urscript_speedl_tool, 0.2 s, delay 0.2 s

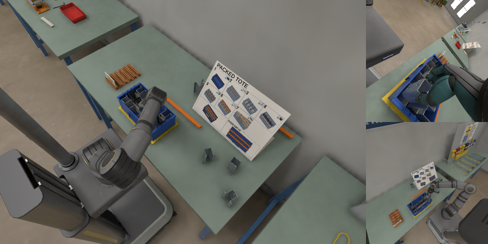R -155 854 559, 12 99 -9, -70 14 70, 29, tips 13 18 105, 18 59 105, 4 60 105. Base. Camera 1031, 0 85 52, 100 0 0

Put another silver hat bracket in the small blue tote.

speedl(in_tool([0.003, 0.003, 0.029, 0.00, 0.00, 0.00]), a=5)
rq_move(209)
set_thumb([0.000, 0.000, 0.000])
set_index([0.000, 0.000, 0.000])
set_middle([0.000, 0.000, 0.000])
set_base([0.000, 0.000, 0.00])
